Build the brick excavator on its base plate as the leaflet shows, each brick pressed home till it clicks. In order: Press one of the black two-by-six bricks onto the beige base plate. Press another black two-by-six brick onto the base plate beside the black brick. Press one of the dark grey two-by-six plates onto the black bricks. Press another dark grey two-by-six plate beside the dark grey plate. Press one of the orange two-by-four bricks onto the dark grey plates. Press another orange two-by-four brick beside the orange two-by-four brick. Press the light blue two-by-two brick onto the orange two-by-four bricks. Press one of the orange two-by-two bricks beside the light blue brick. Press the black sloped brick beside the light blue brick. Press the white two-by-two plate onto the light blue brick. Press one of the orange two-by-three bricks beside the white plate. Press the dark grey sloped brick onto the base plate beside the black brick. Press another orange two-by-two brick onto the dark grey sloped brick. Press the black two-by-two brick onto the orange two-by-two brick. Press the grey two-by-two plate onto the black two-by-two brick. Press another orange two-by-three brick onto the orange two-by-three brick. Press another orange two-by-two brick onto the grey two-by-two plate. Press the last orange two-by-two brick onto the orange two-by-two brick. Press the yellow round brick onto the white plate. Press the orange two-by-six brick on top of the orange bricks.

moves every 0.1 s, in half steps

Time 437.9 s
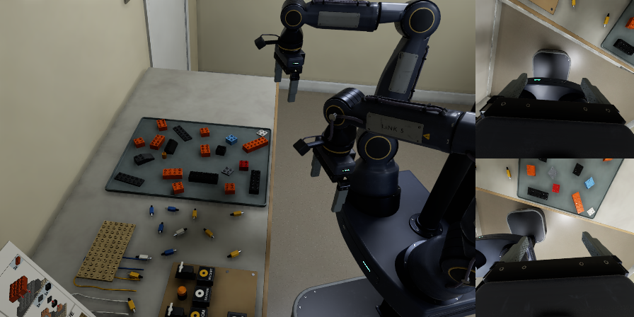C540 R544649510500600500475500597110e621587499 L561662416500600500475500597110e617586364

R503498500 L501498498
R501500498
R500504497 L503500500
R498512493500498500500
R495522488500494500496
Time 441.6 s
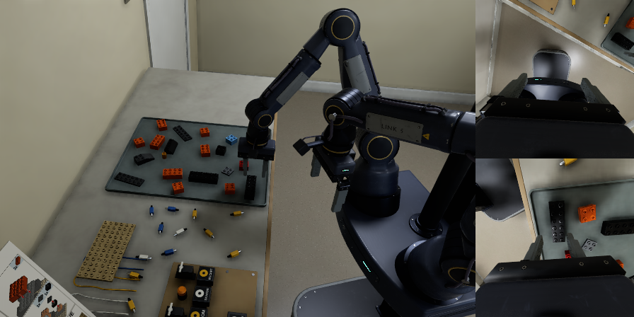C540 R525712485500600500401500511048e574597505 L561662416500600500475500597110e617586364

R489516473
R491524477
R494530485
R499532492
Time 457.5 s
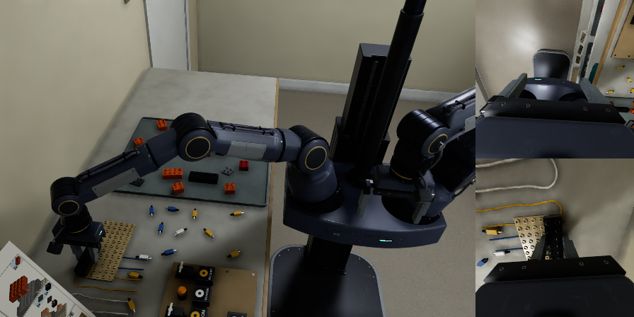C540 R413720406499600500401499512030e482638436 L593662398500600500401500513110e662586430

R503502500
hold
R502500501
R503502503
hold
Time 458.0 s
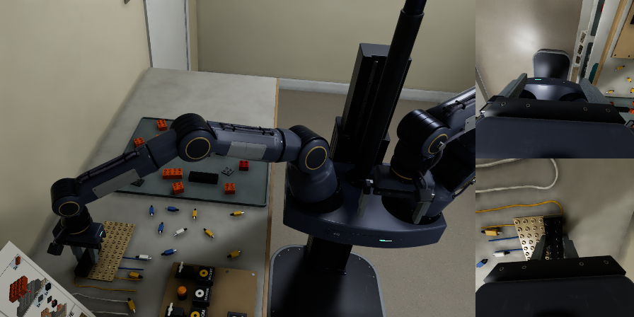C540 R413721406499600501401499512030e482639436 L593662398500600500401500513110e662586430

R503504503
hold
R502498501
hold
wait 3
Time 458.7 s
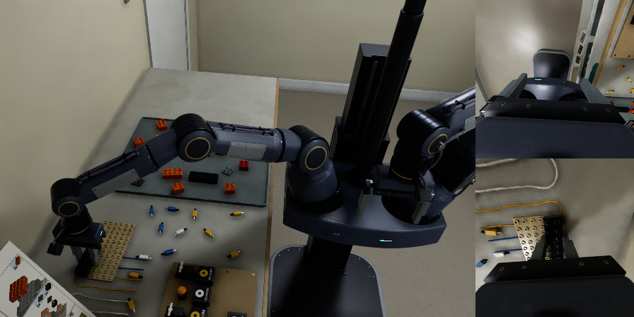C540 R413721406499600500401499512030e482639436 L593662398500600500401500513110e662586430

hold
R503498503
R503502503
R503508503
R503514503
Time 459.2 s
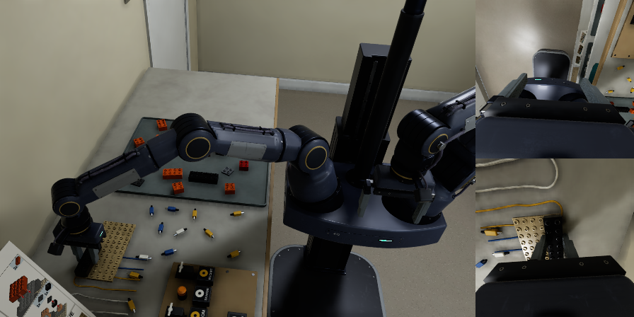C540 R413721406499600500401499512030e482639436 L593662398500600500401500513110e662586430

R503518503
R503522503
R503526503
hold
R503528503
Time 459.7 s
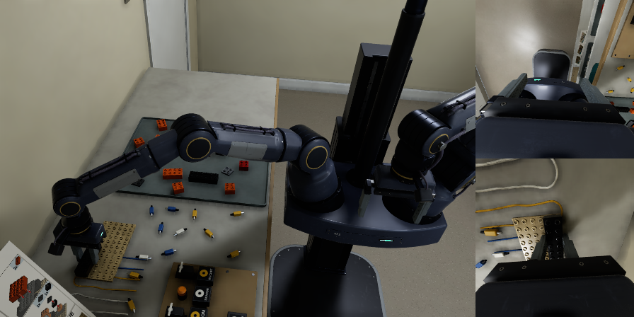C540 R413721406499600500401499512030e482639436 L593662398500600500401500513110e662586430

hold
hold
R503530503
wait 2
R503532503
R503536503
R503540503
R503540503
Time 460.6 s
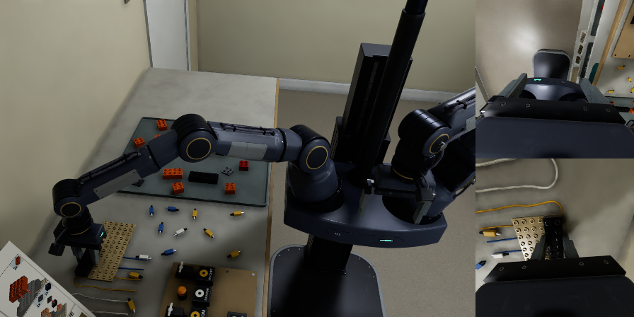C540 R413722406498600500401498512031e482640436 L594662398500600500401500513110e662586430

R503536503
R503540503
R503542503
R503544503
hold
R503546503
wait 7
R503540503
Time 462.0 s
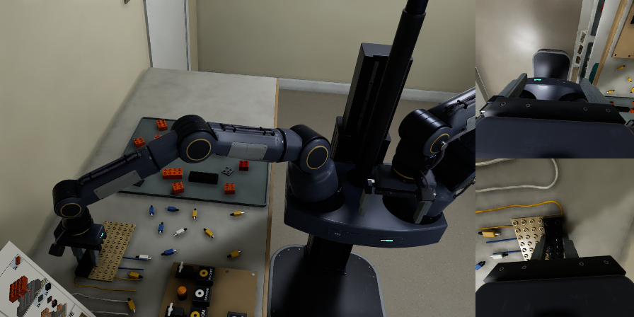C540 R413722406498600500401498512030e481640436 L594662398500600500401500513110e662586430

R503534503
R503528503
R503524503
hold
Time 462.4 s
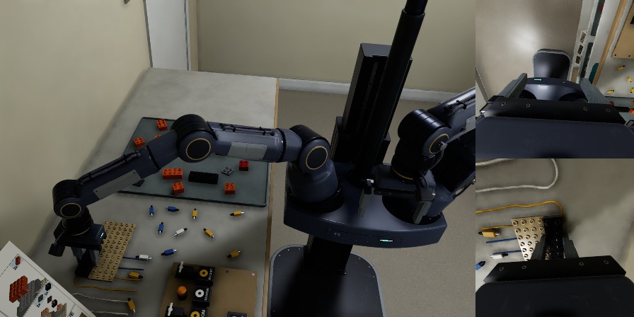C540 R413722406499600500401499512030e482640436 L593662398500600500401500513110e662586430

hold
R502522501
R502516501
R502508501
R503504503
R503502503
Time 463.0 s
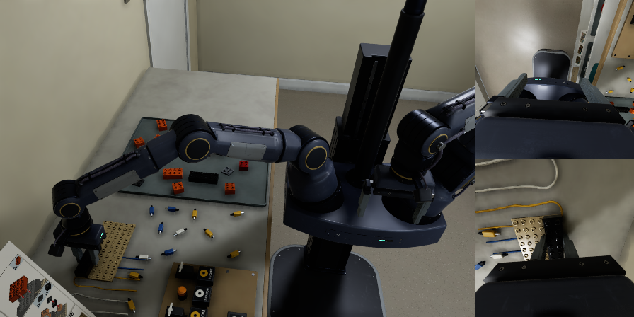C540 R413722406499600500401499512030e482639436 L593662398500600500401500513110e662586430

R503500503
hold
hold
R503498503
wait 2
R503498500501500498516
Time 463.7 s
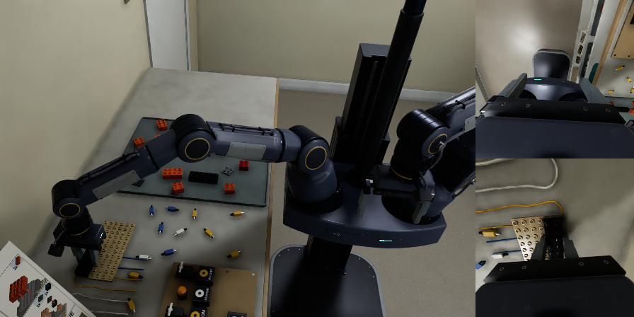C540 R413722406499600500401499512030e482639436 L593662398500600500401500513110e662586430

hold
R502500501500500500500
hold
R503498503
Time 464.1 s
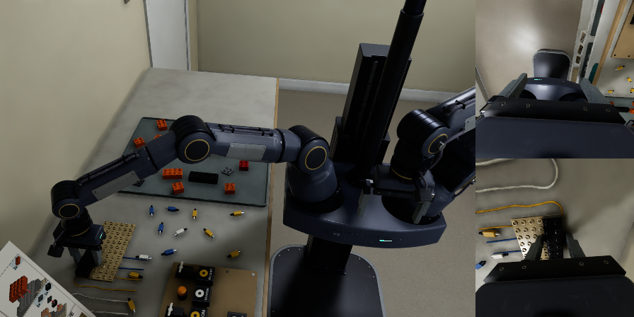C540 R413723406500600501401500512046e482640436 L593662398500600500401500513110e663586430

hold
hold
hold
R502492501
R502486501
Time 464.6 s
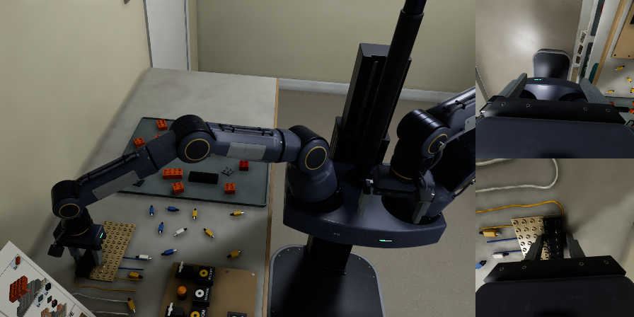C540 R413722406500600501401500512046e482639436 L593662398500600500401500513110e663586430

R499478502
R500470503
R503458503
R506450505
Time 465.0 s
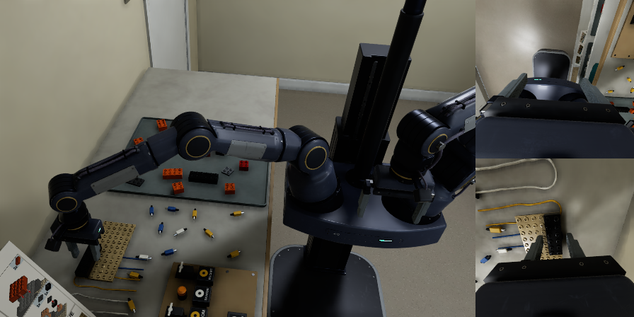C540 R412716406500600500401500512046e483637436 L593662398500600500401500513110e663586430

R516456518
R530466535
R540480546
R544490550
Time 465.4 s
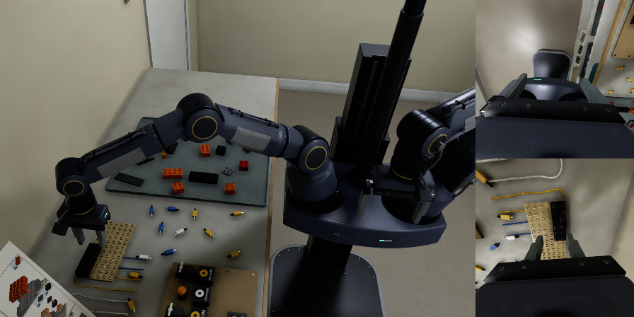C540 R418709412499600500401499512046e487625440 L593662398500600500401500513110e662586430

R543496548500502500500
R542496550500504500500
R542494550500510500500
R542494550500518500500
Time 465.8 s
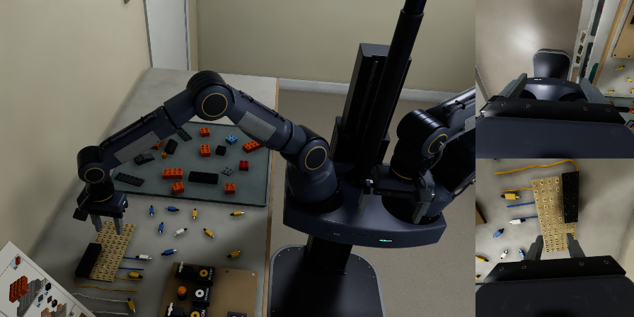C540 R426709423499600500401499516046e493615446 L593662398500600500401500513110e662586430

R542494550500524500500
R542496550501530498500
R541498547501532498500
R546500548500534500500
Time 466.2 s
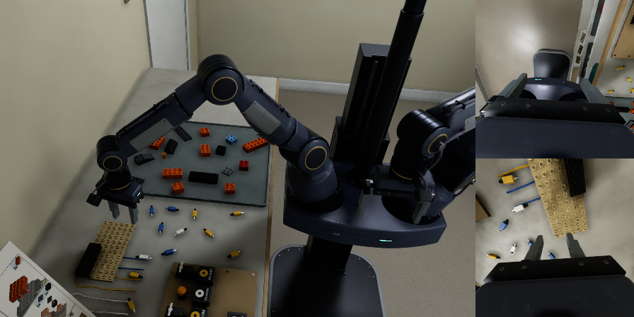C540 R435708433500600501407499536046e498607451 L593662398500600500401500513110e662586430

R546498548500534500500
R546496548500534500500
R543496551500534500500
R543496551500534500500
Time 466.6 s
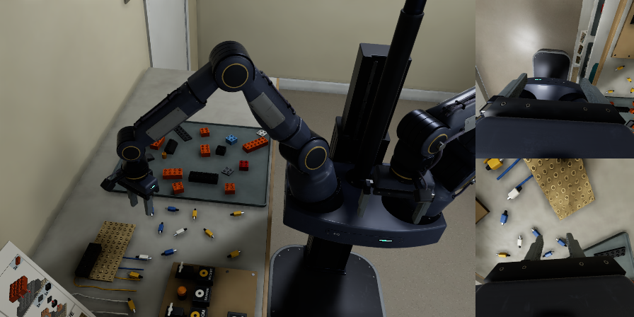C540 R444708443499600501418499558046e505601455 L593662398500600500401500513110e662586430

R542496553500534500500
R543498551500534500500
R543498551500532500500
R544496550498532499500
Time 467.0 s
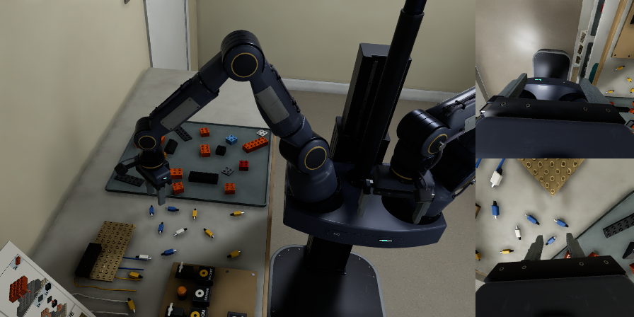C540 R451708452499600501433499574046e511597459 L593662398500600500401500513110e662586430

R544494550498534499500
R543496548501534498500
R544496550501534498500
R544494550500534500500
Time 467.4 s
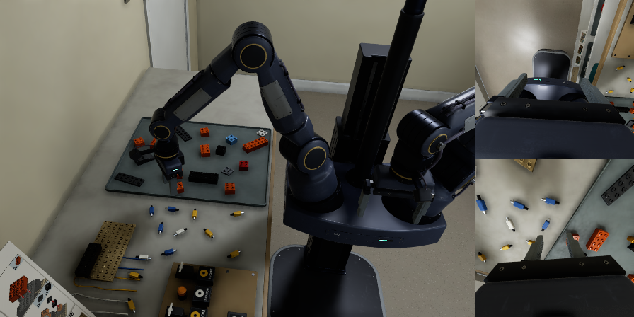C540 R460708463500600501453500589046e516593463 L593662398500600500401500513110e662586430

R543494548500532500500
R543496548500532500500
R543500548500534500500
R544504550501534498500
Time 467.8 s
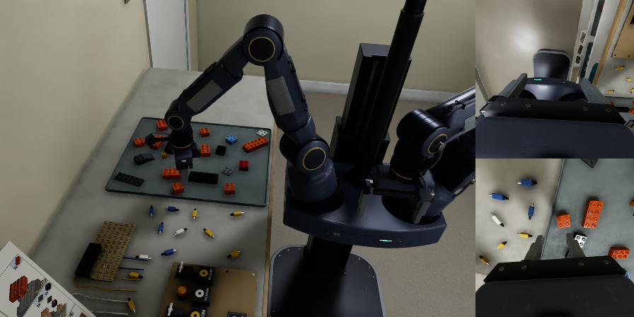C540 R469707473500600500476500597046e522590466 L593662398500600500401500513110e662586430

R541510547501532498500
R541514547500534500500
R538514545500528500500
R535514542500524500500
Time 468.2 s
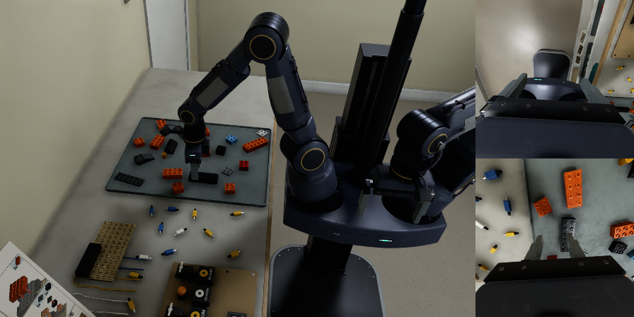C540 R477709483501600500501500600046e524590467 L593662398500600500401500513110e662586430

R529512534500516500500
R524510525500510500500
R516506518
R510502510
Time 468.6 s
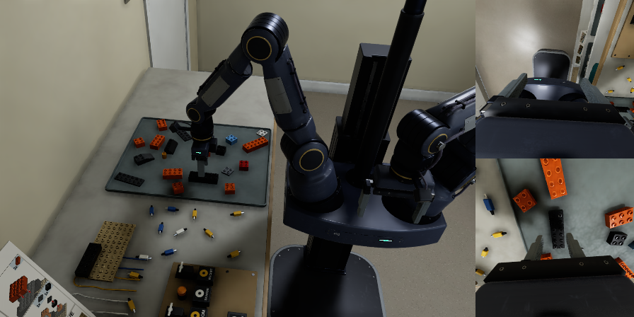C540 R483712490501600500511500599046e523590467 L593662398500600500401500513110e662586430

R506500505
hold
hold
hold
R500502500
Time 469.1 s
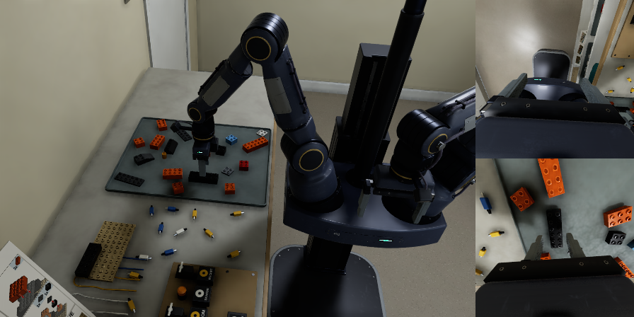C540 R484712490501600500511500599046e523590467 L593662398500600500401500513110e662586430

R499506502
R497512503
R497518503502500501500
R500526503
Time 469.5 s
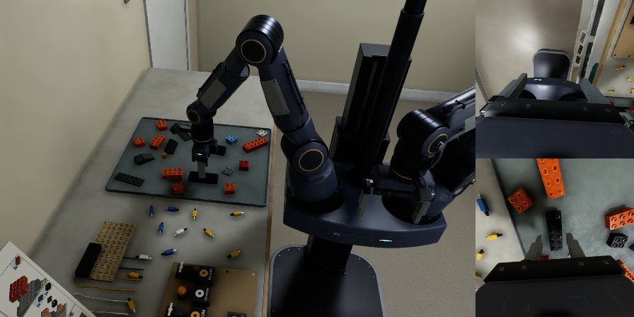C540 R483715491501600501511499599046e519591466 L593662398500600500401500513110e662586430

R502530501
R502530501
R503524503
R502514501
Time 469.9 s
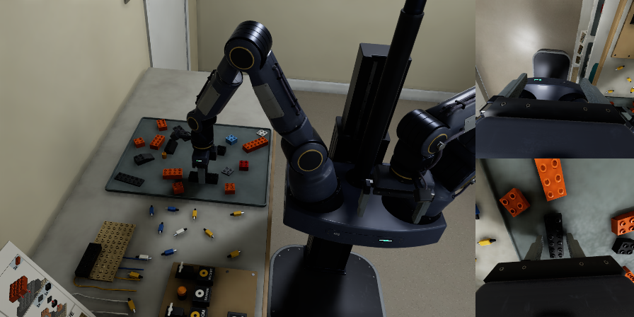C540 R483721491501600501511499599046e513595465 L593662398500600500401500513110e662586430

R502506501
R502502501
R502500501
hold
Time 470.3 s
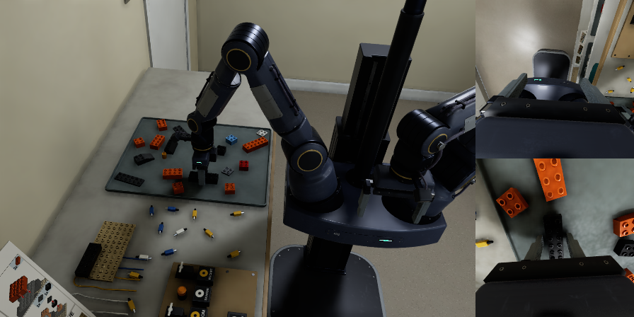C540 R483723491500600501511499599046e512596465 L593662398500600500401500513110e662586430

hold
R502498501500502500460
R502498501500502500460
R503498500499500502460
hold
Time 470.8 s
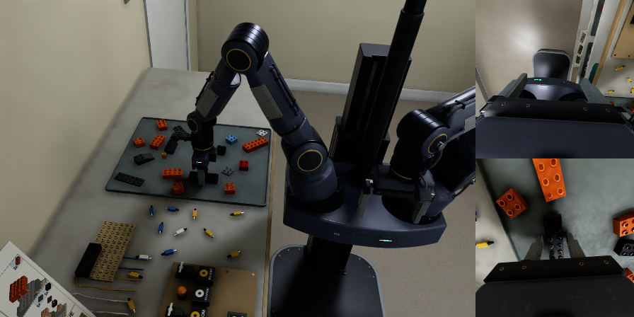C540 R483722491500600501512499599046e512596465 L593662398500600500401500513110e662586430

hold
R502500501
hold
R502498501500500500469
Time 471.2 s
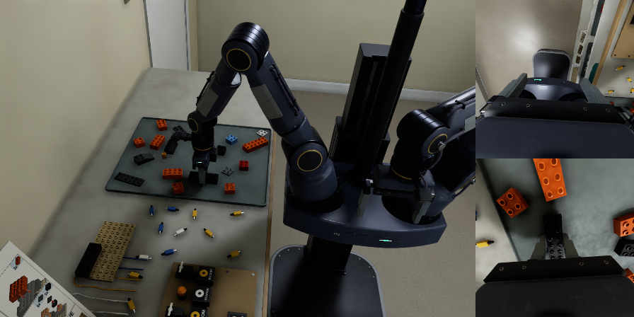C540 R483723491500600501512500599030e512596465 L593662398500600500401500513110e662586430

hold
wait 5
R500496500
R500490500
R500482500
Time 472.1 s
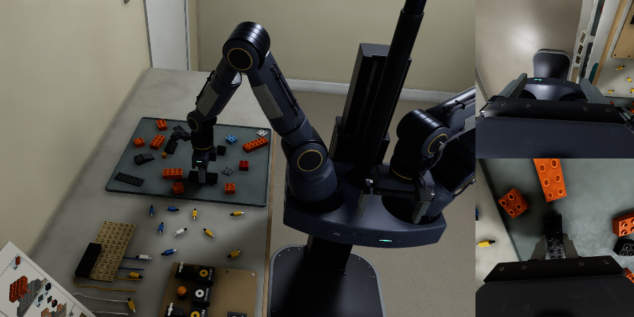C540 R483722491500600501512499599030e512595465 L593662398500600500401500513110e662586430

R503474500
R501462498
R499458494
R490464481
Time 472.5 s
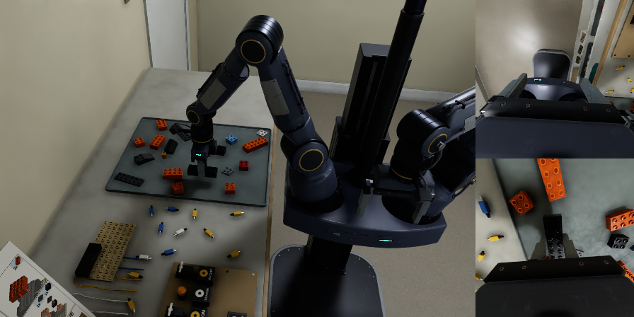C540 R482714490500600501512499599030e520591466 L593662398500600500401500513110e662586430

R480476468500496500500
R473488460500492500500
R470498455500486500500
R471500453500480500500
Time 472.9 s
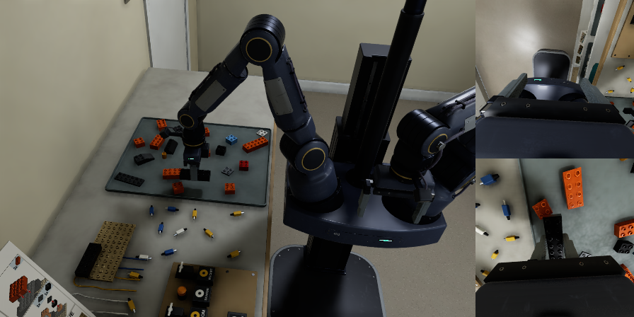C540 R476712481500600501504499600030e521590466 L593662398500600500401500513110e662586430

R471498453500472500500
R474498456500470500500
R474498456499468502500
R474500456497466500500
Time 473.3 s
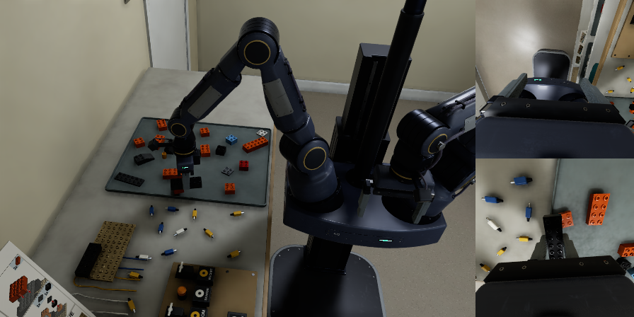C540 R470712471500600501482499598030e519592464 L593662398500600500401500513110e662586430

R472498456498466499500
R472498456500466500500
R474498456500468500500
R474496456499468502500
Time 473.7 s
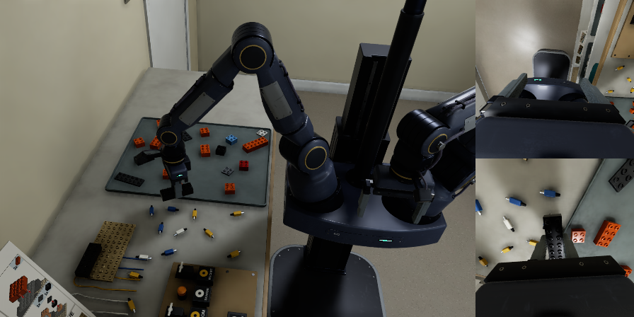C540 R465712463500600501461500592030e515593462 L593662398500600500401500513110e662586430

R473496454500466500500
R474496456500466500500
R472498456500468500500
R472496456499468502500
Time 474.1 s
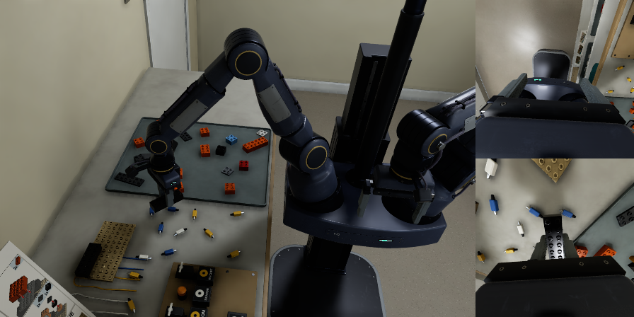C540 R457712451501600501437500578030e512596459 L593662398500600500401500513110e662586430

R471496453499466502500
R474498456499468502500
R476500457500468500500
R473498457500468500500
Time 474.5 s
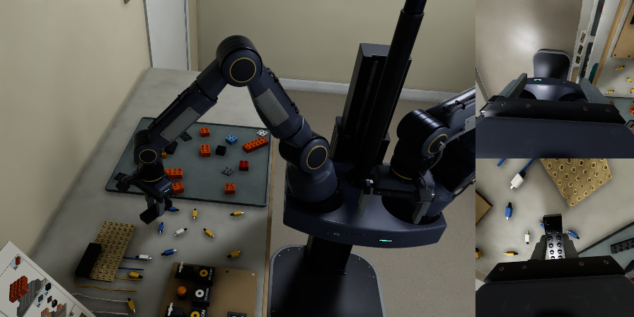C540 R452712442500600501420500561030e508599455 L593662398500600500401500513110e662586430

R473496457500466500500
R472498456499466502500
R472500456499468502500
R470500457500468500500
